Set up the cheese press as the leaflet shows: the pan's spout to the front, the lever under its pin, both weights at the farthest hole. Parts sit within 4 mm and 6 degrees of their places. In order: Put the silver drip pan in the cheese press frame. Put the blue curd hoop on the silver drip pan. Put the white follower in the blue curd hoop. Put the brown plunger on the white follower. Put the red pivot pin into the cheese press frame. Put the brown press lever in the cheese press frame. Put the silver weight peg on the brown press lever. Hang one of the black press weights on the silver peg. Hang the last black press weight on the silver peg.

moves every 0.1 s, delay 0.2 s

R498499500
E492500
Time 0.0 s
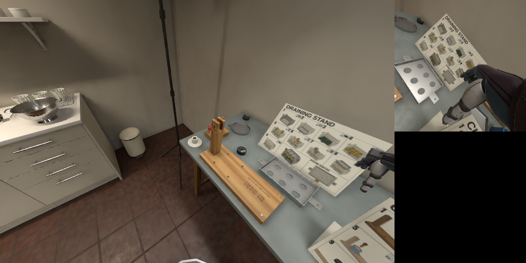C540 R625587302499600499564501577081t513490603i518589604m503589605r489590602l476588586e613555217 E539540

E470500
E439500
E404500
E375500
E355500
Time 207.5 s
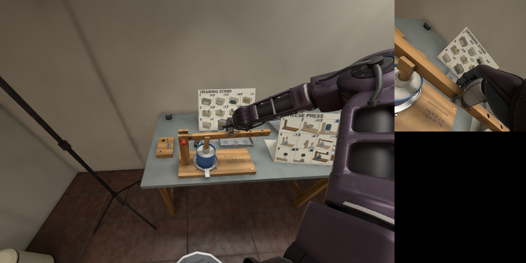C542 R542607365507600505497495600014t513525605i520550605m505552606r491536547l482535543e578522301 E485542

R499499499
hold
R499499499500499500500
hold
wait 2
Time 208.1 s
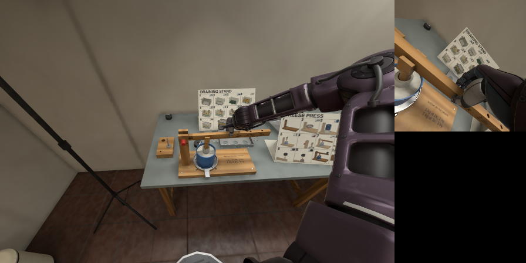C542 R542607365507600505496496600014t513525605i520550605m505552606r491536547l482535543e578522301 E485542

R498499498
hold
R497499498
hold
R497499499
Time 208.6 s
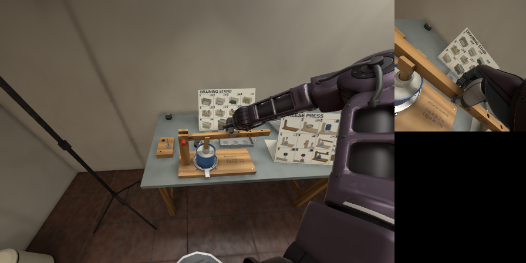C542 R542607365507600505496496600014t513525605i520550605m505552606r491536547l482535543e578522301 E485542

hold
R497499499
R496499498t501511497m501497498
R496498498
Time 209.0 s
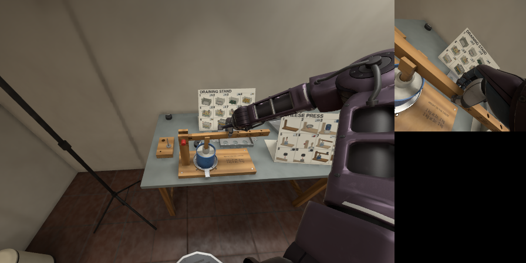C542 R541607365507600505496496600014t513525605i520550605m505552606r491536547l482535543e578522302 E485542

R496498498
R496498499
R495499499
R495499499
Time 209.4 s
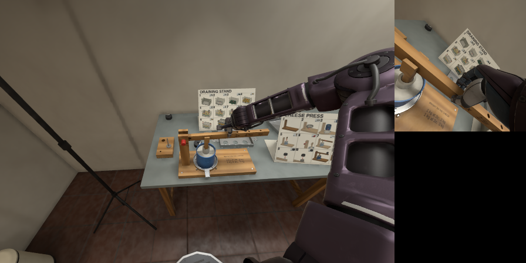C542 R540607365507600505496496600014t513525605i520550605m506552605r491536547l482535543e577522302 E485542

R495499498
R495499498
R495499498
R495499498
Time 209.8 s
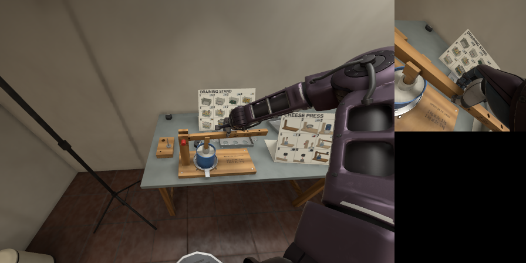C542 R539607365507600505496496600014t513525605i520550605m506552605r491536547l482535543e576522303 E485542

R495499498
R495499498
R495499498
R495499498
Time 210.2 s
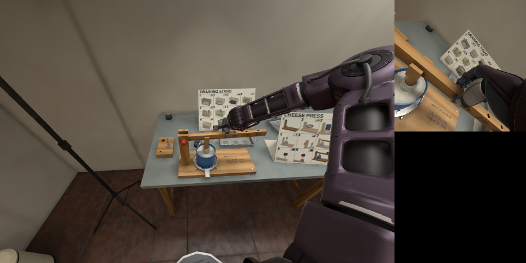C542 R537607364507600505496496600014t513525605i520550605m506552605r491536547l482535543e575522303 E485542

R496499498e502504501
R496499498
R496499499e505508501
R495499499
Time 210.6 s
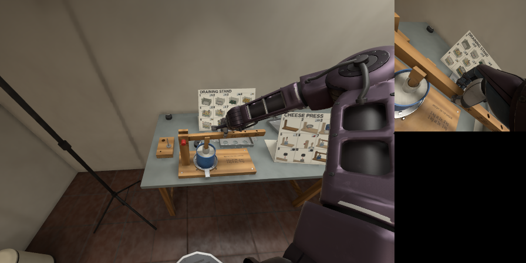C542 R536607364507600505496496600014t513525605i520550605m506552605r491536547l482535543e575523304 E485542

R495499499
R495498498
R495498498
R495499498
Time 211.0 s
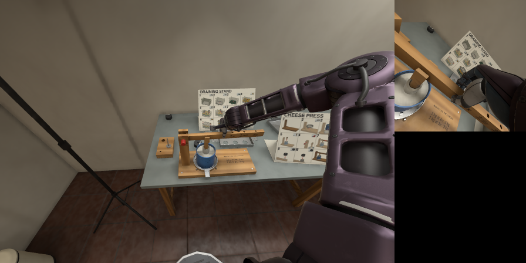C542 R534607364507600505496496600014t513525605i520550605m506552605r491536547l482535543e575524304 E485542

R495499499
R495499499
R495498499
R495499498
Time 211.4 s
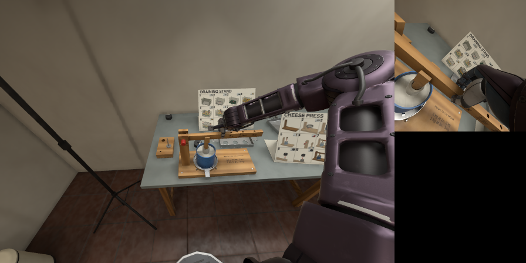C542 R533607364507600505496496600014t513525605i520550605m506552605r491536547l482535543e574524305 E485542

R495499498m499498500
R499499499
hold
Rt503512497m500497499
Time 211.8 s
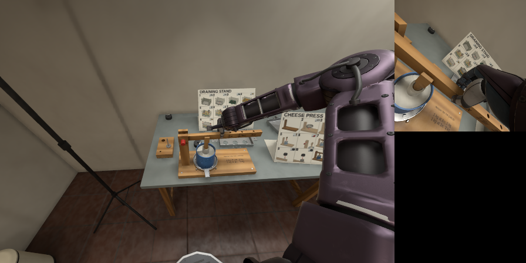C542 R532607364507600505496496600014t513525605i520550605m505552606r491536547l482535543e573524305 E485542

hold
hold
hold
Rt502510497m500498499
Rt501505499i499497499m500499500
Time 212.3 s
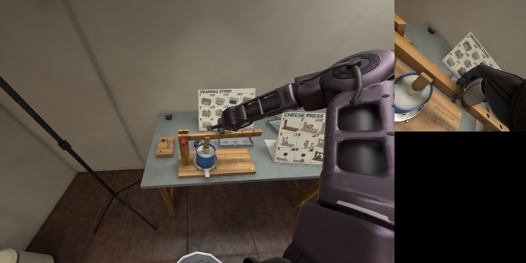C542 R532607364507600505496496600014t513524605i520550605m505552605r491536547l482535543e573524305 E485542

Rt500499500i500501500m500501500
Rt500498500i500503500m500503500
Rt500496500i500504500m500505500
Rt500488500i500514500m500512500r500499502l500500501
Rt500490500m500511500r500499503l500500503
Rl500499503
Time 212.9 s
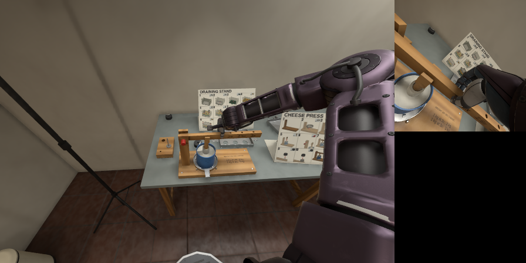C542 R532607364507600505496496600026t513519605i520557606m505558606r492535548l482535543e573524305 E485542

Rt500498499r500499505l501498504
Rl500499503
Rr500499504
Rr500500502l500500501
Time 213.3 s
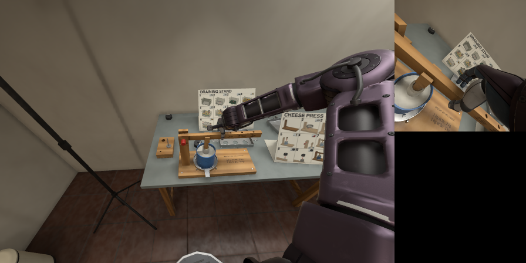C542 R532607364507600505496496600041t513513604i520566606m505565606r492534553l482533548e573524305 E485542

Rl501499502
Rt500501500r500500501
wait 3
R499498499
R499496499
R499493499
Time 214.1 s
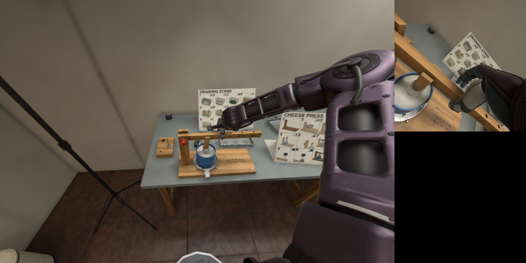C542 R532607364507600505496496600040t513513604i520566606m505566606r492534556l482533550e573524305 E485542

R499489498
R499484499500501501500e505495495
R499481500500503501500e508498494
R500478503499505502500
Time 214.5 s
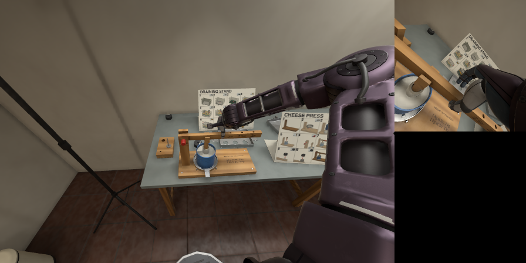C542 R532602364506600505497496600040t513513604i520566606m505566606r492534556l482533550e574522304 E485542

R502478504498507503500
R505478506497511504500
R509480507497514504500
R515485509498516503500
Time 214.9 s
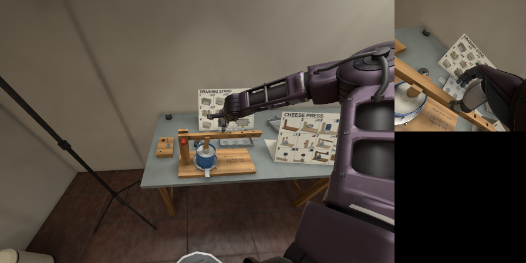C542 R533595366503600502506498600040t513513604i520566606m505566606r492534556l482533550e575519301 E485542

R520489509499517502500e504500498
R524494508500518501500
R526496508500519500500
R528497508500519500500
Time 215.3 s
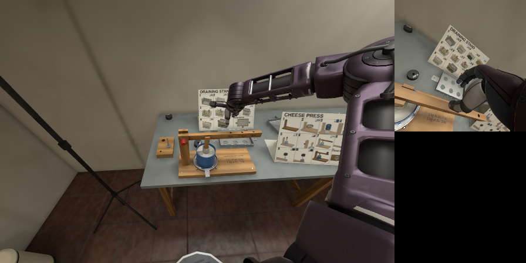C542 R540591369499600500527500596040t513513604i520566606m505566606r492534556l482533550e576518301 E485542

R527496508499518500500
R525496507499517500500
R522497507499515500500
R517498505500512499500
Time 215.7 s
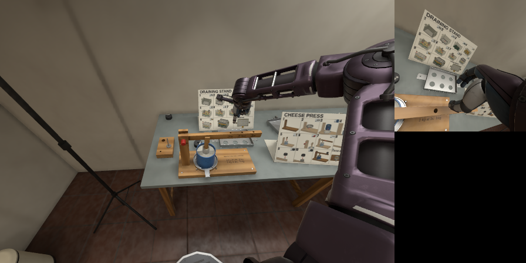C542 R551590372499600499549502587040t513513604i520566606m505566606r492534556l482533550e576519301 E485542

R511498504500508499500
R505498501
R501498500500502500500
R500499499
